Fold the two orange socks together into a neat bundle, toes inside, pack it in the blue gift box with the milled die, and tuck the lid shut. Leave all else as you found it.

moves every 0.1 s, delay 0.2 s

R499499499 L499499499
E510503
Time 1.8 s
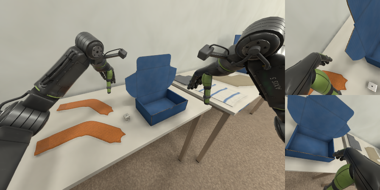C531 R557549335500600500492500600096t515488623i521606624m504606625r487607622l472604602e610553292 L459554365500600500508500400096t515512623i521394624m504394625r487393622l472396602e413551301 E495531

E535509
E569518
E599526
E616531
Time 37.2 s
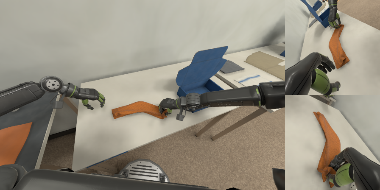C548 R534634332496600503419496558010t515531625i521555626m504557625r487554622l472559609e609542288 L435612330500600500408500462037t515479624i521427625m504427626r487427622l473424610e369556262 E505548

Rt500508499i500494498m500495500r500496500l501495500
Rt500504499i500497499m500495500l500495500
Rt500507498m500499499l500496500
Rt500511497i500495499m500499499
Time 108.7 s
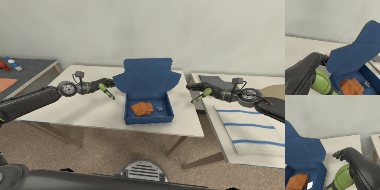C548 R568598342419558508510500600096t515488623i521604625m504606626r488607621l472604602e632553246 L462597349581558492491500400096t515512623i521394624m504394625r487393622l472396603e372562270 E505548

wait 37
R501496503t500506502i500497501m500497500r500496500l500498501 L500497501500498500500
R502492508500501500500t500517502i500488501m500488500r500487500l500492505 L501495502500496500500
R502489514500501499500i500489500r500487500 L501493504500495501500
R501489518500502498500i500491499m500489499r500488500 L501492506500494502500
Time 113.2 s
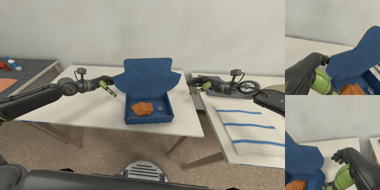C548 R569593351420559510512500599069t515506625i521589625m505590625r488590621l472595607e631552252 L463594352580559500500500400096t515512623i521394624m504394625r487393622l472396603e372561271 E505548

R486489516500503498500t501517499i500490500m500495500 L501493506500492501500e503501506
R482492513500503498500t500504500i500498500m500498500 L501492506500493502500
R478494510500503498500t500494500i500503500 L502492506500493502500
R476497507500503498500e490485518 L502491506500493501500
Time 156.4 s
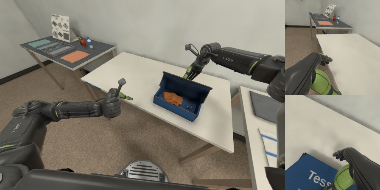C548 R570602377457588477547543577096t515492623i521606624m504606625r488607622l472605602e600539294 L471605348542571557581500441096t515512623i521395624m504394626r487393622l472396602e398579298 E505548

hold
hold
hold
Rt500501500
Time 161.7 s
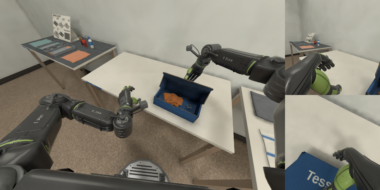C548 R570604374453584471546551573096t515492623i521606624m504606625r488607622l472605602e599540295 L492596339541561568554544428056t515488625i521418626m504417625r488416622l472414609e412579308 E505548

R498502497498500501500 L519491493509508508500e515494508
R498502497498500501500 L519491493509508508500e513493508
R498501497 L520491492509509508500e512498505
R498501496499500500500 L521491492509509507500e510504502
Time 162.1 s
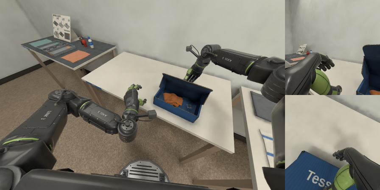C548 R570604374452582469546554571096t515492623i521606624m504606625r488607622l472605602e598541296 L501593336542557571538560429057t515489624i521418626m504417625r488416622l472414609e419577311 E505548

R498501496498500501500t500501500 L522491492509508507500e511508500
R498502497498500501500 L523490492509508508500e512506501
R497502497499499501500 L523490493509508508500
R497502497498499501500 L522489493509508508500
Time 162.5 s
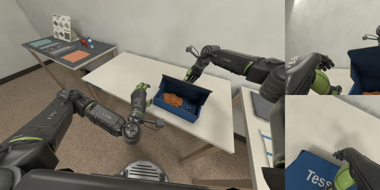C548 R569605372450580466545557569096t516492623i521606624m504606625r488607622l472605602e597541296 L510589333544552573522572435057t515489624i521418626m504417625r487416622l472414609e424578313 E505548

R498502497 L522489493509508508500
R498502497498500500500 L522490494509509507500
R498502497498500500500 L523490494509509507500e514486506
R497502497499500501500 L524489494509508508500e516484507
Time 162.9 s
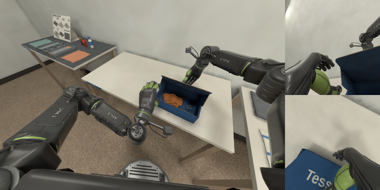C548 R568606372449578464544559567096t516491623i521606624m504606625r488607622l472605602e596543297 L521585331547548574505582444057t515489624i521418626m504417625r487416622l472414609e431576315 E505548

R497503497499500501500 L524489494509508508500e515484506
R498503497498500501500 L524490493508508508500e514485505
R497502497 L522490494508508507500e513485504
R497502497499500500500 L520490495507507506500e510486504
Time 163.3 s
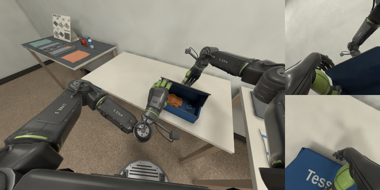C548 R568608371448576461543562565096t516490623i521606624m504606625r488607622l472605602e596544298 L531581329551544574489589455057t515489624i521418626m504417625r487416622l472414609e437570318 E505548

L516492496506505505500e509489503
R498501498499500500500 L512494496504504503500e507491502
L506497497502503502500e502495501
hold
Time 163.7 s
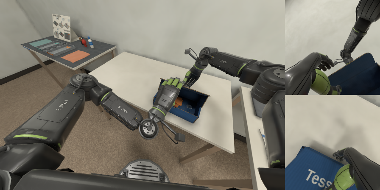C548 R567608370447575460542564564096t516490623i521606624m504606625r488607622l472605602e595544298 L540577327553541574477591466057t515489624i521418626m504417625r487416622l472414609e442564319 E505548

hold
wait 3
L498499500
L497499500
hold
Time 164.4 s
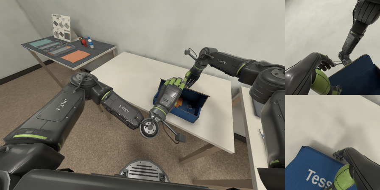C548 R567609370447574459542565563096t515490622i521606624m504606625r488607622l472605602e594545298 L541577326554541573476591467057t515489624i521418626m504417625r487416622l472414609e443563319 E505548

hold
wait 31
L502499501500499500500
L506499504499499501500
L509500507497499502500
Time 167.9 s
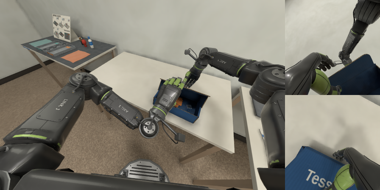C548 R567609370447574459542565564096t515490622i521606624m504606625r488607622l472605602e594545298 L541577327554541573476591467057t515489624i521418626m504417625r487416622l472414609e443563319 E505548

L511500509496498502500
L512501509496498502500
L512501509497498503500e510495501
L509500507497499502500
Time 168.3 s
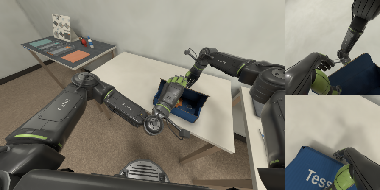C548 R567609370447574459542565564096t515490623i521606624m504606625r488607622l472605602e594545298 L544577329552544573474590464057t515489624i521418626m504417625r487416622l472414609e446563319 E505548

L506499505498499501500
L502499502
Rt499502501
hold
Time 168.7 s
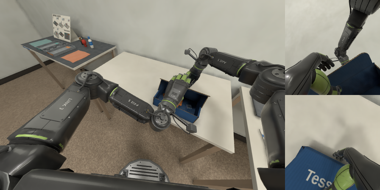C548 R567608370447574459542565563096t516490623i521606624m504606625r488607622l472605602e594545298 L549578333549550572472587459057t515489624i521418626m504417625r487416622l472414609e449561320 E505548

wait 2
Lt500495500i500505500m500505500r500505500l500506500
hold
Lt500495500i500505500m500505500r500505500l500506500
Lt500496500i500505500m500505500r500505500l500506500
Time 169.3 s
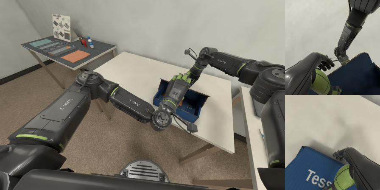C548 R567608370447574459542565563096t515491623i521606624m504606625r488607622l472605602e594545298 L549578333548550572472587459055t515488624i521419626m504418625r488417622l472416609e450561319 E505548

Lt500496500i500505500m500505500r500505500l500506500
Lt500496500i500506500m500505500r500505500l500506500
Lt500496500i500506500m500505500r500505500l500506500
Rt500501500 Lt500496500i500506500m500505500r500505500l500506500
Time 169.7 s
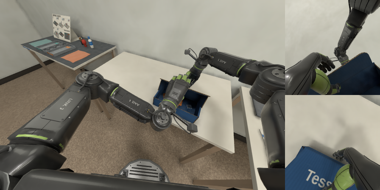C548 R567608370447574459542565563096t515491623i521606624m504606625r488607622l472605602e594545298 L549578333548550572472587459042t515483624i521426626m504425625r488424622l472425609e450562319 E505548

Lt500496500i500506500m500505500r500505500l500505500
Lt500496500i500506500m500505500r500506500l500505500
Lt500495500i500506500m500505500r500505500l500505500
Lt500495500i500506500m500505500r500506500l500505500
